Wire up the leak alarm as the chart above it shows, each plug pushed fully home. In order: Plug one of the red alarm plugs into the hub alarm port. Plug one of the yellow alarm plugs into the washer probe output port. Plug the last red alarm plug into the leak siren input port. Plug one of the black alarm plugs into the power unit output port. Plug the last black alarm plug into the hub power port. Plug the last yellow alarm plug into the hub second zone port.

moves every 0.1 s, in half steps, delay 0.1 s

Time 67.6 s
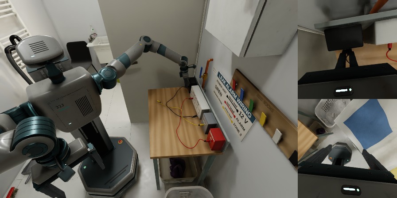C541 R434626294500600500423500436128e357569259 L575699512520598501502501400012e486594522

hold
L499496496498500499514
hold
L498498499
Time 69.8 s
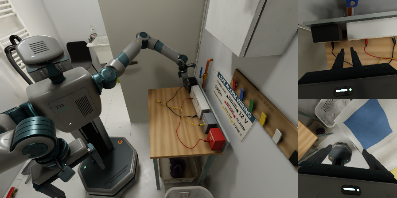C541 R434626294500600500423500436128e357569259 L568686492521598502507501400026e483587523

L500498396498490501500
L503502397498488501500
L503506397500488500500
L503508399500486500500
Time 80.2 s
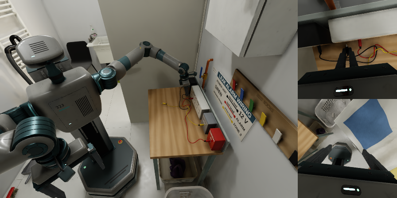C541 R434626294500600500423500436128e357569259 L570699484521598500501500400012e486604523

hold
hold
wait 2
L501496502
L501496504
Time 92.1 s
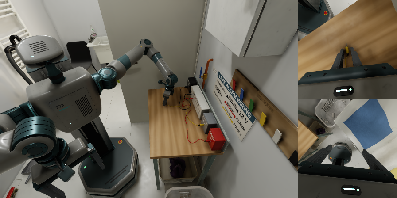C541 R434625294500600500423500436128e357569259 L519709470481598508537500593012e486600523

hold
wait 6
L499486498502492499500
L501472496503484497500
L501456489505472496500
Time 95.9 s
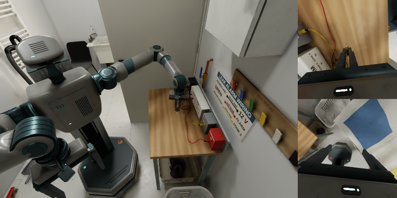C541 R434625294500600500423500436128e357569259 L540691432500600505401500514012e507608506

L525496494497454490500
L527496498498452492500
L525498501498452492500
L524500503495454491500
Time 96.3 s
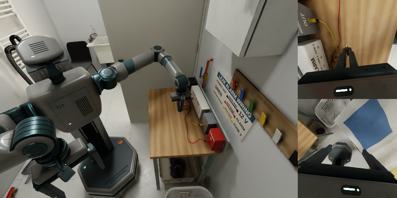C541 R434625294500600500423500436128e357569259 L545690431504600504401505488012e508608505

L525500505495454491500
L523502508495454491500
L524502510495454491500
L524504510495454491500e501506502
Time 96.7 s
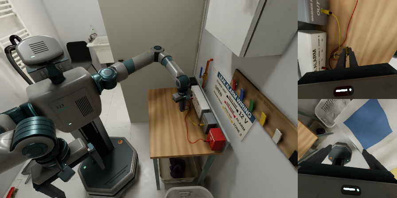C541 R434625294500600500423500436128e357569259 L549691431508600503408508462012e508608505

L524504511493454492500e501508504
L524506511493454492500
L525506513493454492500
L524508516493454492500
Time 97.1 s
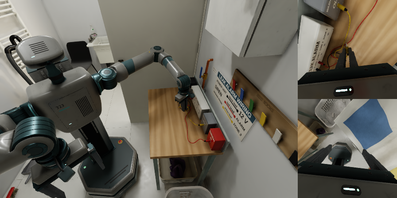C541 R434625294500600500423500436128e357569260 L554692433511599503422511439012e507609505

L524508516491454492500
L524506516491454492500
L524506516491454492500
L524506516492454494500
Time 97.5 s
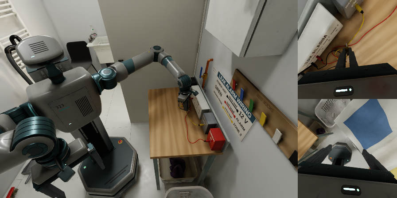C541 R434626294500600500423500436128e357569259 L558694435515599502441511420012e506608506

L522508516490454495500
L520508519490454495500
L517510522488454495500
L517510522488454495500
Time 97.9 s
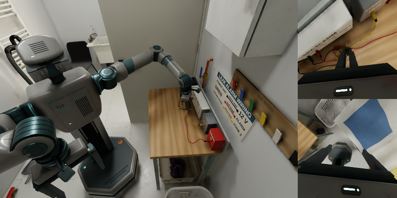C541 R434626294500600500423500436128e357569259 L562695438518598501464508407012e506608507

L519510521489454497500
L524510516491460497500
L527510513493466498500
L527508507496476499500
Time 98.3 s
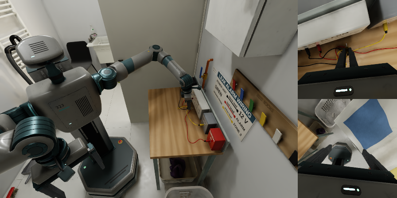C541 R433625294500600500423500436128e357569259 L566698441519598500489502401012e505607508

L524504503498484499500
L517500501
hold
L502498499
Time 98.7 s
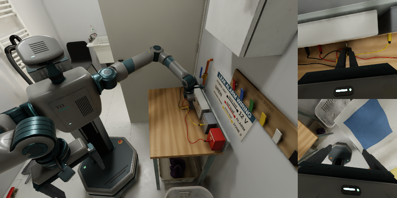C541 R434626294500600500423500436128e357569259 L570699442520598500501500400012e506608507

hold
L498498501
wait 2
L500496500
L504496499
L506496498
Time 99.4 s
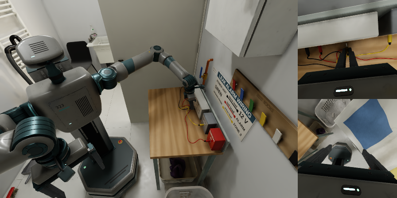C541 R434625294500600500423500436128e357569259 L571699442520598500501500400012e506608506

L506498500
L506498500
L506498500
L506496500
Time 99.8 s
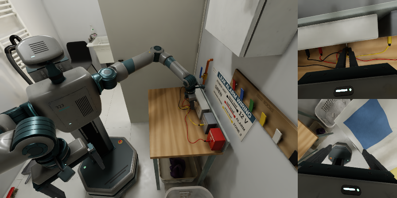C541 R434626294500600500423500436128e357569259 L572699442520598500501500400012e507608506

L506496500
hold
hold
L502498499500500500500
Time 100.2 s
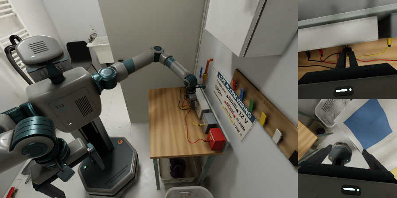C541 R433625294500600500423500436128e357569259 L573699442520598500501500400012e507609505

hold
hold
hold
L504498501
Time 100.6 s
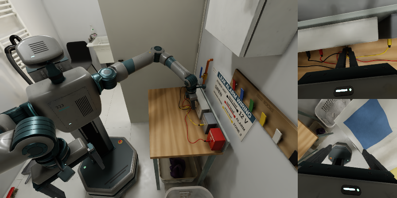C541 R433625294500600500423500436128e357569259 L573699442519598500501500400012e508609505

L508498500
L511498501
L513498500
L513498500
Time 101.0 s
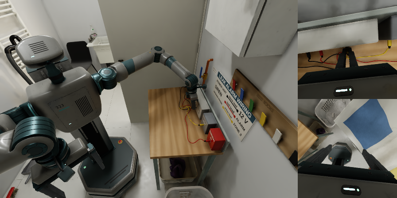C541 R433625294500600500423500436128e357569259 L574699442519598500501500400012e508609504

L515498500
L515498500
L516500499
L513500500
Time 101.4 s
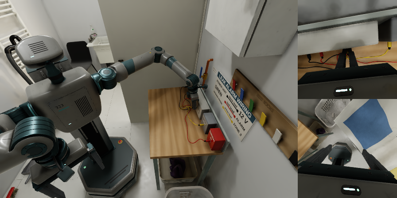C541 R433625294500600500423500436128e357569259 L576699442518598500501500400012e509609504

L511500501
hold
hold
L506500500
L504500501
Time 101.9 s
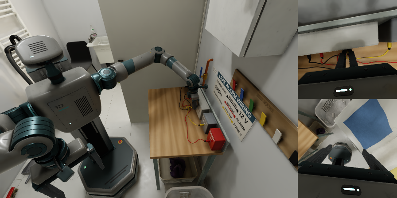C541 R433625294500600500423500436128e357569260 L576699442518598500501500400012e509609503

L500500500
L498500501
hold
hold
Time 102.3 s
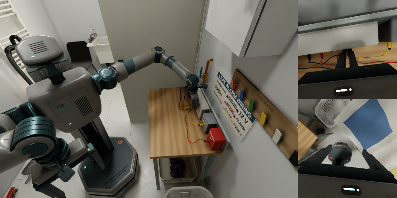C541 R434626294500600500423500436128e357569260 L576699442520598500501500400012e509609504

L498498499
hold
hold
L498498499500500500520
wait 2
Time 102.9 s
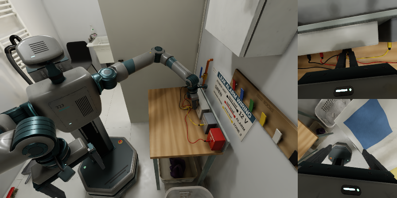C541 R434625294500600500423500436128e357569259 L576699442520598500501500400019e509609504

hold
L496494501
L492482502
L488466502
L479444500
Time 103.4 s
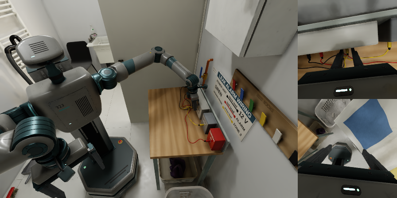C541 R434625294500600500423500436128e357569259 L575699442520598500501500400032e508609504

L470426498500500500524
L460416499e482496522
L454414499500500500532
L449416498
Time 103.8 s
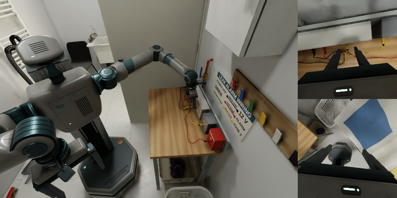C541 R433625294500600500423500436128e357569259 L572688442520598500501500400056e505607507

L446418500500500500523
L443418498
L439420499500500500523
L435424499
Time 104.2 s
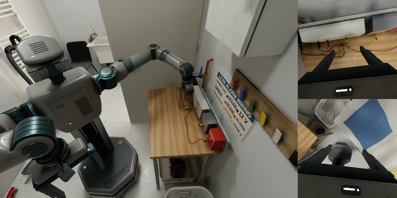C541 R434625294500600500423500436128e357569259 L563675442520598500501500400105e501606512

L433426499
L429430498
L429436498e485500513
L437448498e490506509
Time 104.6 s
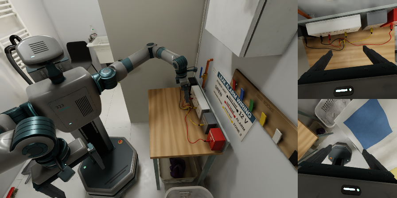C541 R433625294500600500423500436128e357569259 L553663441521598500501500400128e497605515

L449460497
L468476497500500500500
hold
hold
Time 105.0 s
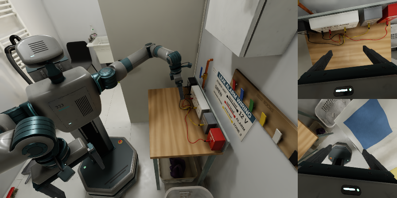C541 R434625294500600500423500436128e357569259 L544656441521598500501500400128e495606517

hold
hold
hold
hold
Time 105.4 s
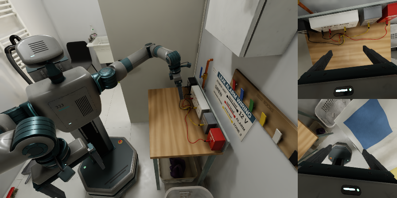C541 R434626294500600500423500436128e357569259 L544656441521598500501500400128e495606517

hold
hold
hold
hold
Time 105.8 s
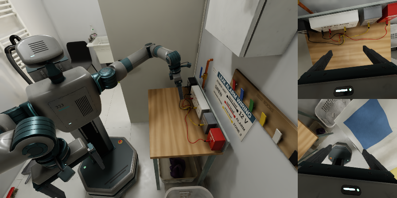C541 R434625294500600500423500436128e357569259 L544656441521598500501500400128e495606517

hold
hold
hold
hold
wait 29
done
